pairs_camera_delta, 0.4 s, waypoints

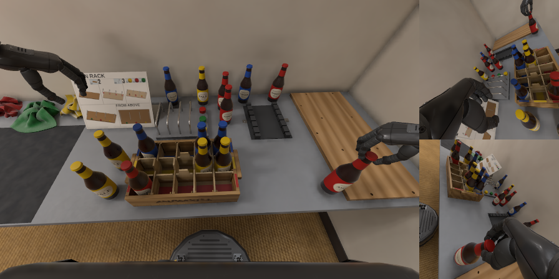R 446 50 454, 0 61 79, -76 -51 39, 19, tips 15 30 124, 22 63 125, 4 64 126, -13 57 122, -28 60 109. L -379 -122 447, 7 57 82, -82 50 -28, 40, tips 15 -19 125, 21 -74 125, 4 -74 126, -13 -75 122, -28 -76 110. Base. Head 0 52. Camera 1424, 0 -61 -79

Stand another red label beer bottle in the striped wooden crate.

R: position x=-9 y=-50 z=-64 grip=-15 thumb thumb_x=+1 thumb_y=+14 thumb_z=-4 index index_x=-1 index_y=-9 index_z=-3 middle middle_x=+0 middle_y=-5 middle_z=-2 ring ring_x=+0 ring_y=+0 ring_z=+0 little little_x=+0 little_y=+0 little_z=+0 | L: position x=+0 y=+0 z=+0 rotation rx=+0.0 ry=+0.0 rz=+0.0 grip=+1 thumb thumb_x=+0 thumb_y=+0 thumb_z=+0 middle middle_x=+0 middle_y=+0 middle_z=+0 ring ring_x=+0 ring_y=+0 ring_z=+0 little little_x=+0 little_y=+1 little_z=+0 | base forward=+0 left=+0 turn_left=+0.0 | head pan=-0.1 tilt=+0.0
